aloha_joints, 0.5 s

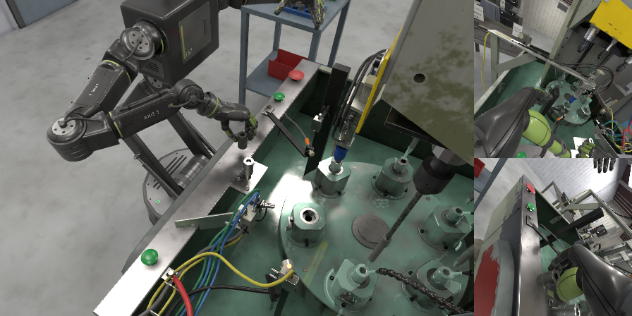R joints 52 77 -51 140 67 -52 4, 385 -193 982, 32 -2 -95, 53 83 16, 22, tips 16 29 124, 21 64 125, 3 67 125, -13 62 122, -27 64 109. L joints 80 46 -33 133 73 -87 117, 405 75 1237, 17 -85 -50, -96 -26 10, 96, tips 15 12 123, 21 -106 124, 4 -106 125, -13 -107 122, -28 -104 102. Torso joints 405. Camera 728 -820 1719, -32 56 -76, 86 51 2
[1.389, 0.802, -0.578, 2.315, 1.277, -1.516, 2.041, 1.00, 0.015, 0.012, 0.123, 0.021, -0.106, 0.124, 0.004, -0.106, 0.125, -0.013, -0.107, 0.122, -0.028, -0.104, 0.102, 0.903, 1.351, -0.887, 2.451, 1.165, -0.900, 0.073, 0.23, 0.016, 0.029, 0.124, 0.021, 0.064, 0.125, 0.003, 0.067, 0.125, -0.013, 0.062, 0.122, -0.027, 0.064, 0.109, 0.405]

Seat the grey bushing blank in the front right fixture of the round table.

[1.388, 0.802, -0.578, 2.314, 1.276, -1.515, 2.040, 1.00, 0.015, 0.012, 0.123, 0.021, -0.106, 0.124, 0.004, -0.106, 0.125, -0.013, -0.107, 0.122, -0.028, -0.104, 0.102, 1.074, 1.263, -0.799, 2.276, 1.290, -1.113, 0.083, 0.06, 0.016, 0.048, 0.118, 0.021, 0.054, 0.122, 0.004, 0.059, 0.123, -0.012, 0.060, 0.122, -0.027, 0.062, 0.109, 0.405]
